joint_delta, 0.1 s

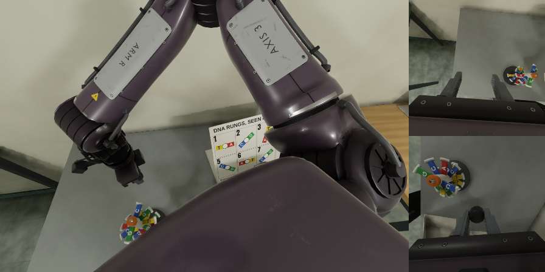R joints 119 6 -122 110 -54 18 -67, 384 10 287, -1 0 -100, 98 -18 -1, 28. L joints 110 97 -85 126 -84 12 -88, 412 359 439, 40 -23 -89, -50 -87 0, 60. Torso joints 867. Base. Head -38 56. Camera 111 -40 786, 44 -35 -83, -62 -79 0

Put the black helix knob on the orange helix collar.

R515479496507520506435472 B500500500
